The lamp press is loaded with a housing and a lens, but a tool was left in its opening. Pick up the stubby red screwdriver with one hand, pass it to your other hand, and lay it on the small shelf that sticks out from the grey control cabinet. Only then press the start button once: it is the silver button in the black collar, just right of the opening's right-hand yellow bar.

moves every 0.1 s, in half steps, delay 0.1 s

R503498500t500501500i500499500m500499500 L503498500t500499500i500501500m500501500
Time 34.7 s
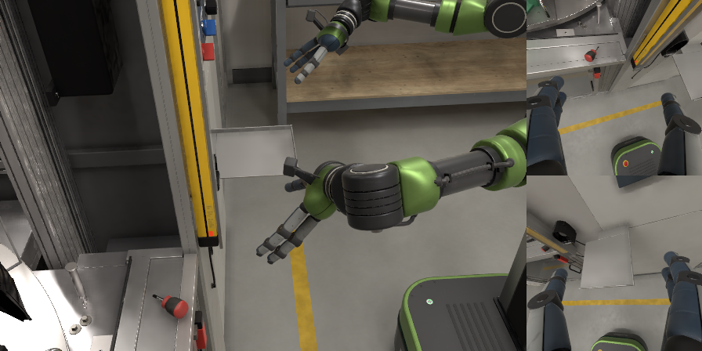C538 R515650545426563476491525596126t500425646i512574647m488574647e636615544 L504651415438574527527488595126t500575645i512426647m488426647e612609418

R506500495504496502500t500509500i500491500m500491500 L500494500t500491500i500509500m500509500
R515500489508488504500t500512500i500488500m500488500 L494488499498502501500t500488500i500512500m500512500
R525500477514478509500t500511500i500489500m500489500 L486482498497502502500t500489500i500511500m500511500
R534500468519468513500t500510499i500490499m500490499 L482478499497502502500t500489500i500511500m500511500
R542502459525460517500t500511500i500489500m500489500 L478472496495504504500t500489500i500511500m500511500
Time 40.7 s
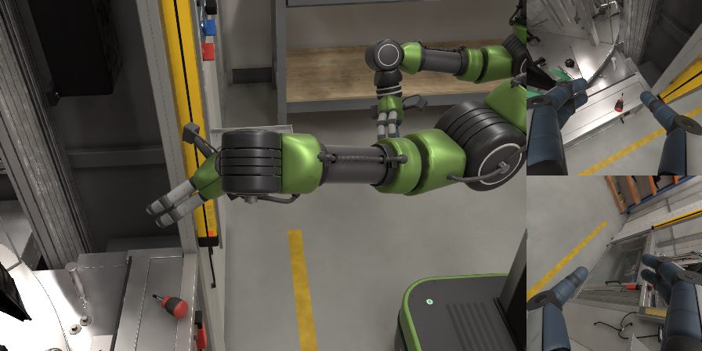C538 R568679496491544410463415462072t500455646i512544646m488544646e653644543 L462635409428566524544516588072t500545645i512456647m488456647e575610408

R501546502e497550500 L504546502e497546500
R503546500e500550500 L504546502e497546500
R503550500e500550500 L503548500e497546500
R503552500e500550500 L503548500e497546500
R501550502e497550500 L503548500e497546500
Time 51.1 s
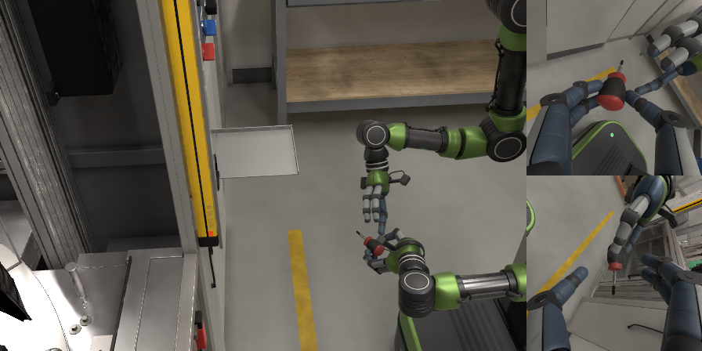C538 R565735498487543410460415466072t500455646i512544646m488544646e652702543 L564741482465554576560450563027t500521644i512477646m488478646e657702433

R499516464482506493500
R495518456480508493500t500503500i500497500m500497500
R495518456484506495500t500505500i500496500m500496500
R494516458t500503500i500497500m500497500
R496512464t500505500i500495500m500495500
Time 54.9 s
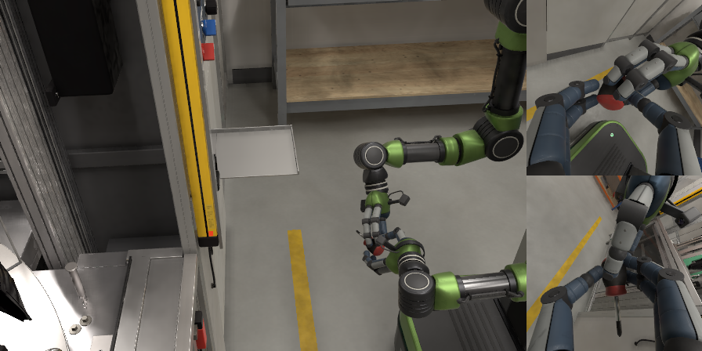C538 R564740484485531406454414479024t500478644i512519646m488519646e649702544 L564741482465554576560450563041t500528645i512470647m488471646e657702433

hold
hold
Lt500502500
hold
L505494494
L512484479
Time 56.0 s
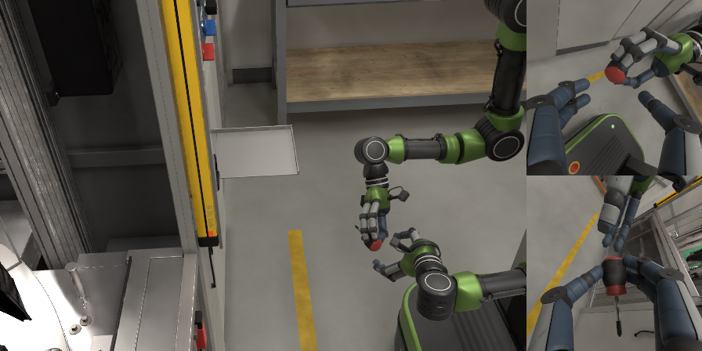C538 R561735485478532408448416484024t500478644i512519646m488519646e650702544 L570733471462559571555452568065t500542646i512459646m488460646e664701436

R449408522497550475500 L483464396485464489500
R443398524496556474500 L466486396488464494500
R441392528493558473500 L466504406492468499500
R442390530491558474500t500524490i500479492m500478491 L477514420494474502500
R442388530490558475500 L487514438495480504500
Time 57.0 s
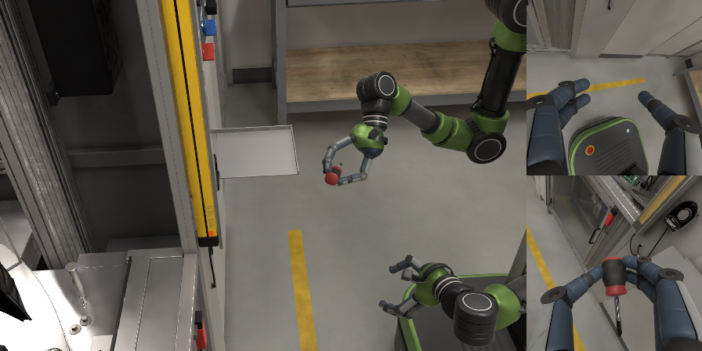C538 R535691498428543445431445547023t500478644i512518646m488519646e638703542 L564731442445568549527458587065t500542646i512459646m488460646e664700444

R429422532482558476500
R418436533481558477500
R407450535481558477500
R398464537481556477500
R391478537481556477500
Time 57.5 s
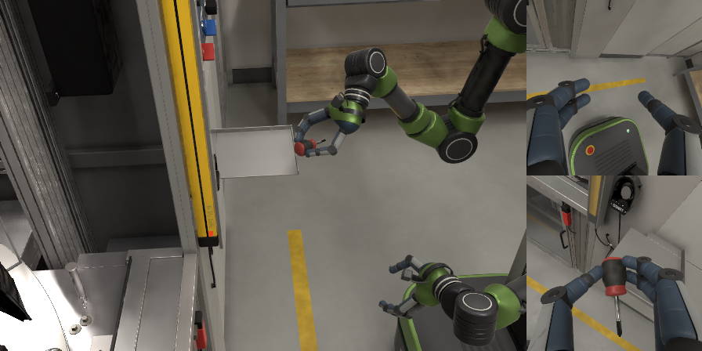C538 R517676506419552473451465580023t500478644i512518646m488519646e619701541 L564731442445568549527458587065t500542646i512459646m488460646e664700444

R388492537482556479500
R389508538481554481500
R403520533484546485500
R424532528489536488500
R448536520491526491500
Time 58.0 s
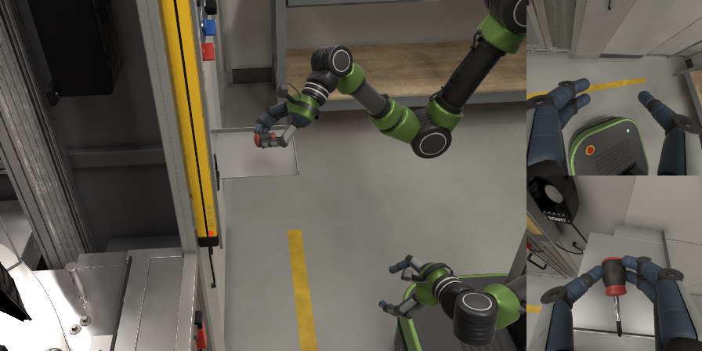C538 R493677514422563497482483597023t500478644i512518646m488519646e601695539 L564731442445568549527458587065t500542646i512459646m488460646e664700444

R469538515495516496500
R484530509
R496518505500504500500
hold
hold
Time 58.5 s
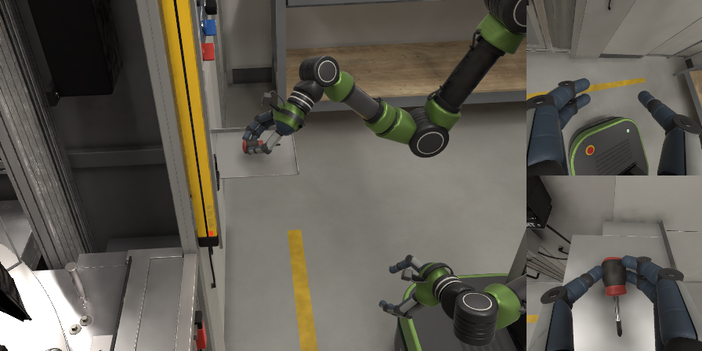C538 R487684517424565502491486599023t500478644i512518646m488519646e599694539 L565731442445568549527458587065t500542646i512459646m488460646e664700444

hold
R502500499
R502504499
R502508499
R503510500
R501510502
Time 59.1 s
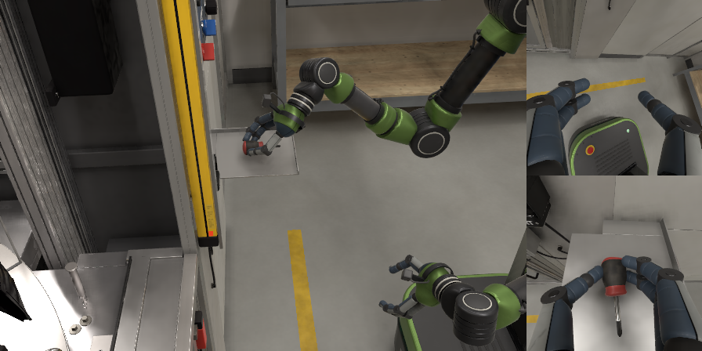C538 R487685517424565503491486599023t500478644i512518646m488519646e600694539 L564731442445568549527458587065t500542646i512459646m488460646e664700444

R501512502
R501512502
R503514500
R503498500
hold
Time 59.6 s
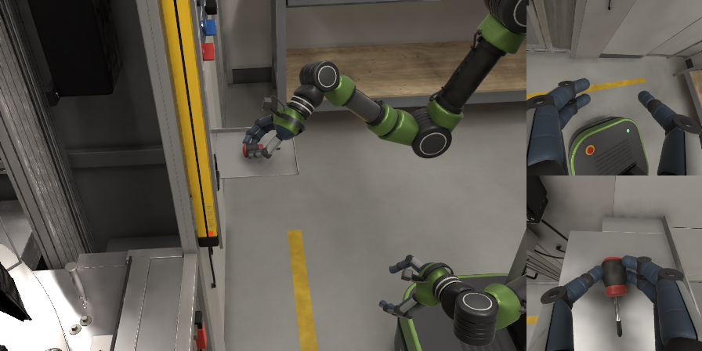C538 R487687517423564503491486599023t500478644i512518646m488519646e601695539 L565731442445568549527458587065t500542646i512459646m488460646e664700444

hold
Rt500523491i500480491m500477490
hold
hold
Rt500516495i500487495m500485494
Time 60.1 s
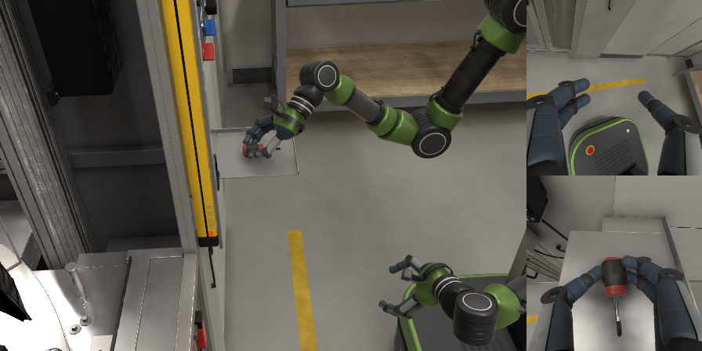C538 R487686517424565503491486599023t500478644i512518646m488519646e601695539 L564731442445568549527458587065t500542646i512459646m488460646e664700444

Rt500504499i500497499m500497499
Rt500499500i500501500m500501500
Rt500498499i500503500m500503500
Rt500497500i500503500m500503500
Rt500495500i500507500m500507500
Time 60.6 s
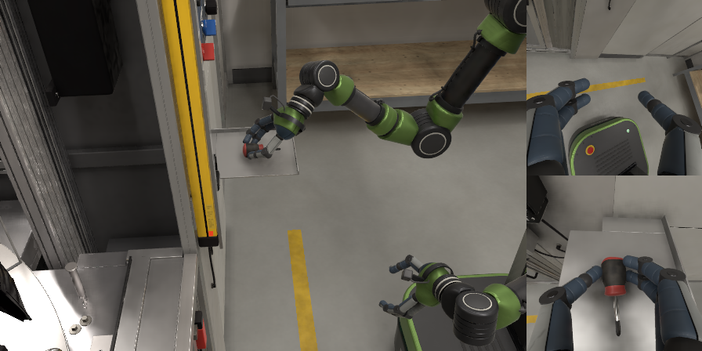C538 R488686517424565503491486599028t500475644i512520646m488521646e601695539 L565731442445568549527458587065t500542646i512459646m488460646e664700444

Rt500485501i500517500m500516500
Rt500484501i500518500m500517500
hold
Rt500495500i500507500
hold
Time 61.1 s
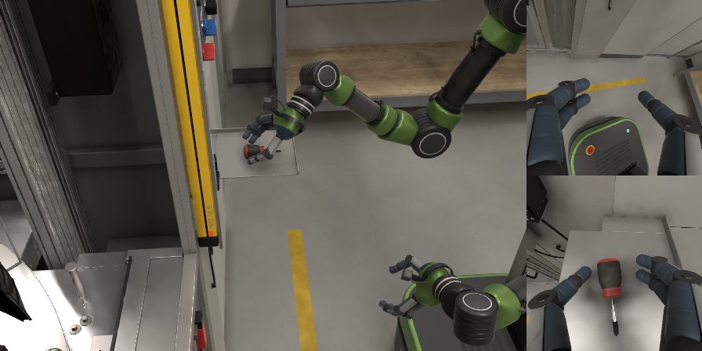C538 R487687517424565503491486599062t500459645i512538646m488538646e601695539 L565731442445568549527458587065t500542646i512459646m488460646e664700444

hold
R502494499t500498500i500503500m500503500
R505480496
R509462491t500495500i500506500m500506500
R506444478497504502500t500487500i500513500m500513500
R499434461492510503500t500495500i500505500m500505500
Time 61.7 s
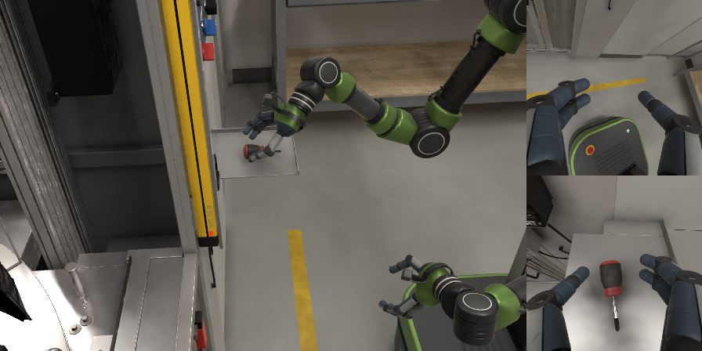C538 R488683516424565503491486599070t500456645i512543646m488543646e600694539 L564731442445568549527458587065t500542646i512459646m488460646e664700444

R484440440486516505500t500490500i500510500m500510500
R468452429483518507500t500486500i500514500m500515500
R457474430484518509500t500477500i500520501m500518501
R453490443486516508500t500480500i500520500m500519500
R459502461490512507500m500513499
